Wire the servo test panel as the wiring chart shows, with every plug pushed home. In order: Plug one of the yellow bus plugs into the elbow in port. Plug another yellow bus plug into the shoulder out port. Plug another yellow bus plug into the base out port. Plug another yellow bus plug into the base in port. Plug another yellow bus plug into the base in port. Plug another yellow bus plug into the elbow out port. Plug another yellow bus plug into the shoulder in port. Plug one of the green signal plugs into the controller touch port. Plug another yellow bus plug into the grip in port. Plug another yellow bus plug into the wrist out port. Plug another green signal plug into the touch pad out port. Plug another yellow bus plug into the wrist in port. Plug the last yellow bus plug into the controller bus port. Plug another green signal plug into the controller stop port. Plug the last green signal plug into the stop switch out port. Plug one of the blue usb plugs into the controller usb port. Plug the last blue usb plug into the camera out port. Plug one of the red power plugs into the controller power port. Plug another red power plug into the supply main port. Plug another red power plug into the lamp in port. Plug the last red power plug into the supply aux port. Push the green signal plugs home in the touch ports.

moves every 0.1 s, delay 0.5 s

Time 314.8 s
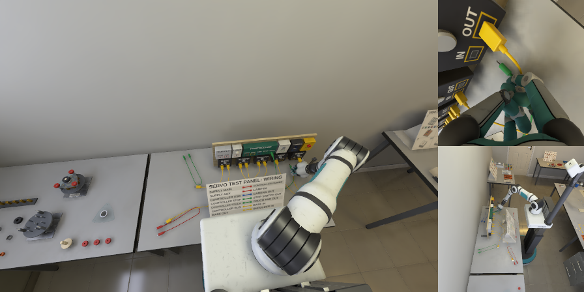C553 R632760397479587545477541412017t500532585i503496641m496490624r495502641l518506602e609618333

hold
hold
hold
hold
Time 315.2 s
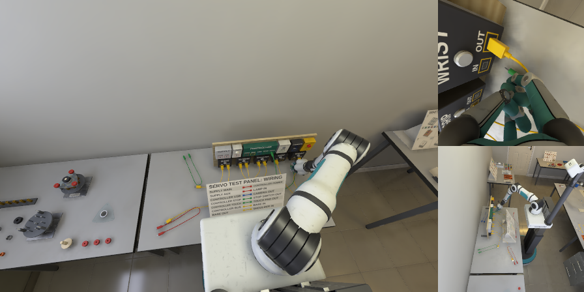C553 R632756401490586549457541419017t500533586i503496641m496490624r495502641l518506602e607611335

Ri515498505r494514505
hold
Ri515498505r494513505
hold
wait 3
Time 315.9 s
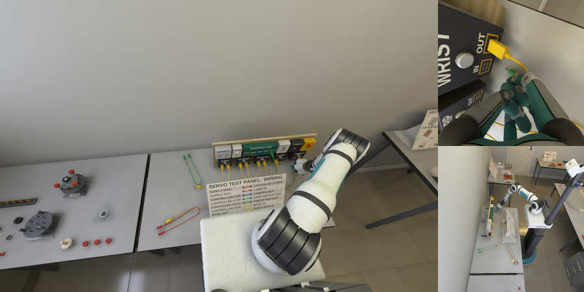C553 R632756401490586549457541420018t500532586i504496641m496490624r494504642l518506602e607611335

hold
hold
hold
R503505497500499500500
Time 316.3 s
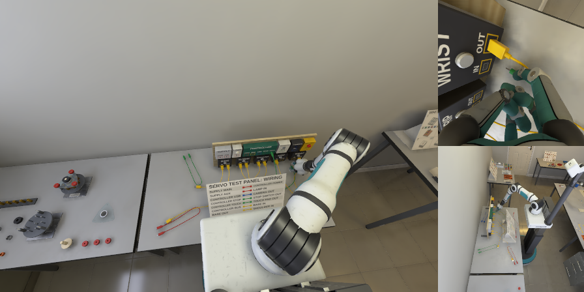C553 R632756401490586549457541420026t500533587i519494646m496490624r489516646l518506601e607611335

R506511496500498500500
R505513497
R502512498500499500500
R499507499
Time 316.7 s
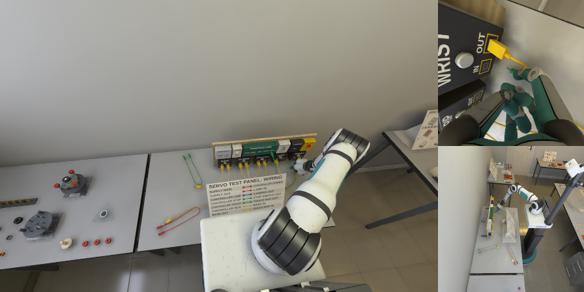C553 R632756401490586549457541420026t500532586i519494646m496490624r489516647l518506602e607611335

hold
hold
hold
hold
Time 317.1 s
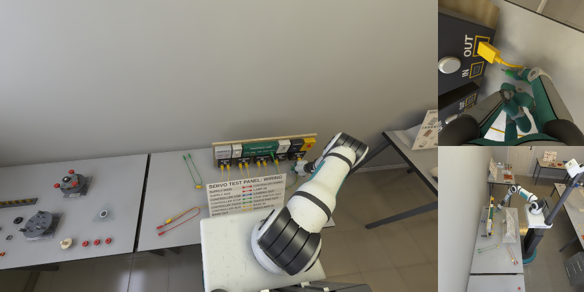C553 R634760400489586549458541419027t500533586i519494646m496490624r489516647l518506602e608616335

R505500500500493500500
R509500501500487500500
R507500500500491500500
hold
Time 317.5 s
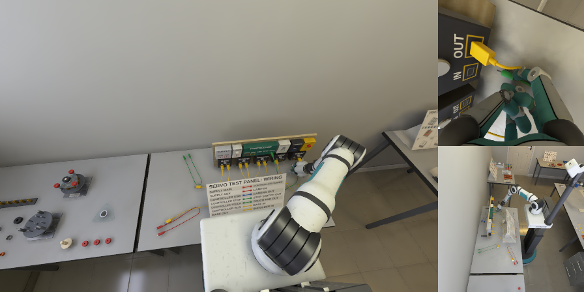C553 R634762400489587549459541419026t500532585i519493646m496490624r489516647l518506602e608618335

hold
R499499499500500500500r500501500
hold
Rr499502500
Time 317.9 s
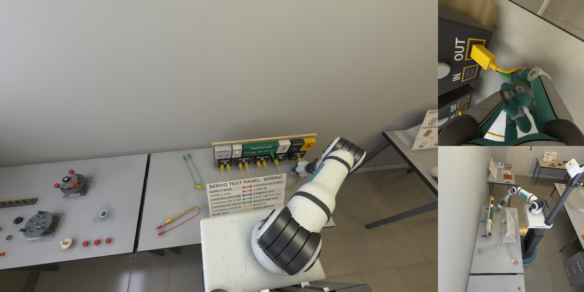C553 R636762401484587547467541415027t500533586i519494646m496490624r488516647l518506602e609621333

Rr499502501
Rr499502501
R500499500500499500500
R504499503500494500500r499502502
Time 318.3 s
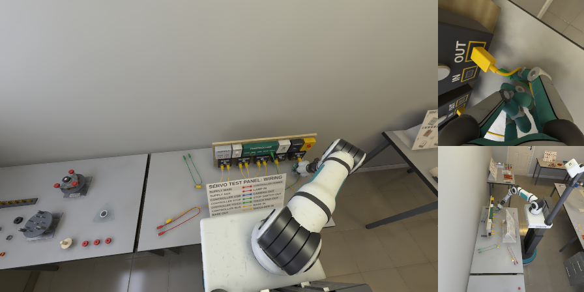C553 R637762401483587547469540414026t500532586i519494646m496490624r488516647l518506602e609621333

R507499506500491500500r500502502
R505499504500493500500r501501501
Rr503500500
Rr505500499
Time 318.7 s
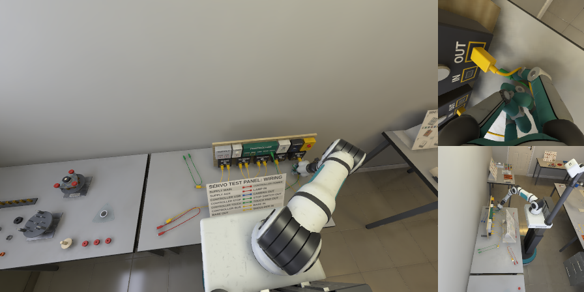C553 R637762401483587547469540414027t500533586i519494646m496490624r488517646l518506602e609621333

Rr506501498
Rr505501498
Rr502502498
Rr498502499
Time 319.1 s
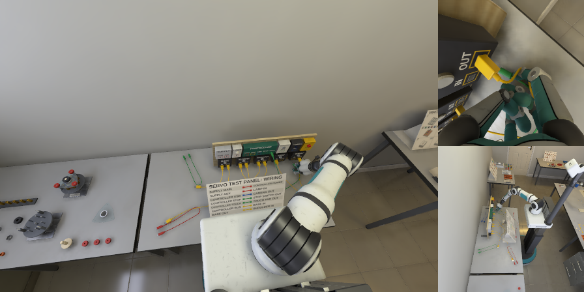C553 R639762402478587545477540411027t500532586i519494646m496490624r486517648l518506601e609625332

Rr495502501
R500499500500499500500r496500502
R505499505501494500500
R508498508501489500500r499499501
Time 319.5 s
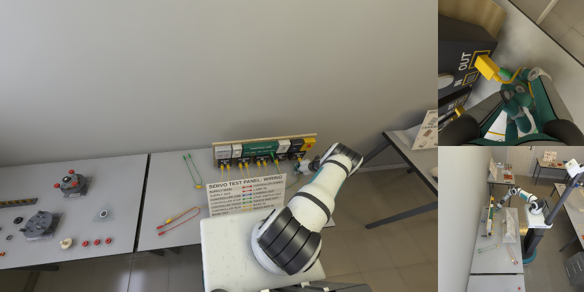C553 R639762402478587545477540411025t500533586i519494646m496490624r492516645l518506602e609625332

R506499505500492500500
R502499501500497500500r500499500
Rt500491523
Rt500488526
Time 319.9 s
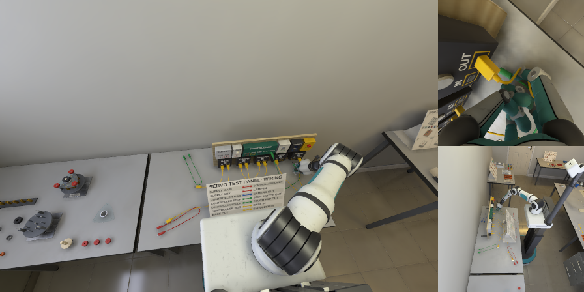C553 R639762403477587544479540411027t500533587i519494646m496490624r488517646l518506601e609626332

Rt500488526
Rt500487526m491492483
Rt500486528
Rt500486529m491492483
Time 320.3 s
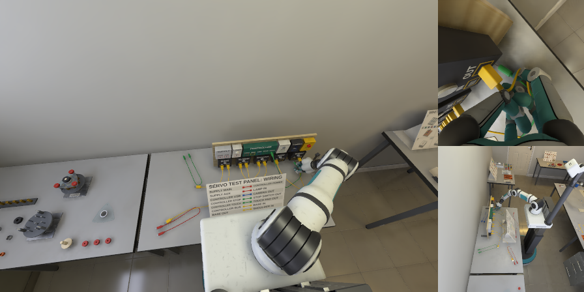C553 R641762405473587542488541409027t500532586i518494646m496490624r488516647l518506602e609632331

Rt500484532
R499499502t500482535m491493484
R503499509499500500500t500481536
R506500514499501500500t500483532m490492484
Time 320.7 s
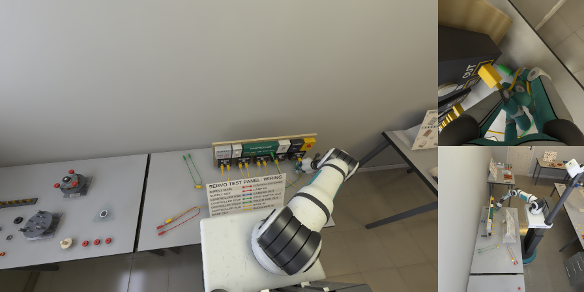C553 R641762405473586543487541410026t500532589i518494646m496490625r488516647l518505602e609632331

R503501509t500484526m490492484
R498499499500500500500t500486520
Rt500487515
R498500500499499500500t500487516
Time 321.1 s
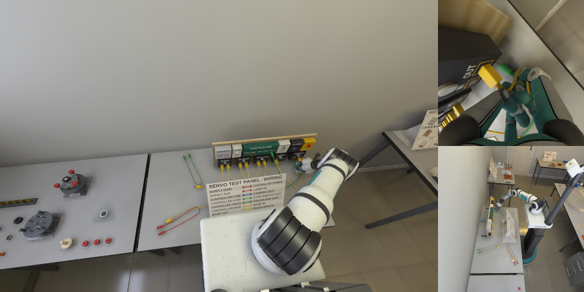C553 R642762405473586543487541410026t500532593i518494646m497490627r488516647l518504606e609632331

Rt500490517
Rt500487524
Rt500485529
R498500503t500483532
